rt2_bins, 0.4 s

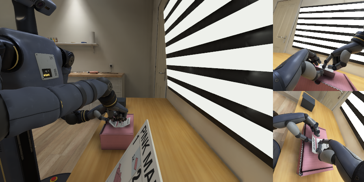R 433 -66 86, -3 -6 -100, 46 88 -7, 0, tips 33 78 95, 29 110 121, 5 41 64, -10 38 58, -22 37 54. L 408 9 103, 87 -41 -27, -48 -61 -63, 21, tips 14 -27 125, 20 -64 125, 4 -63 125, -12 -64 122, -28 -66 109. Base. Camera 523 -605 376, 1 98 -22, 100 -1 2

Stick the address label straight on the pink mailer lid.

0 127 127 127 128 128 128 255 128 128 128 127 127 129 128 128 128 128 128 128 128 128 128 128 128 128 128 128 128 200 128 128 128 128 128 128 128 128 128 128 128 128 128 128 128 128 128 128
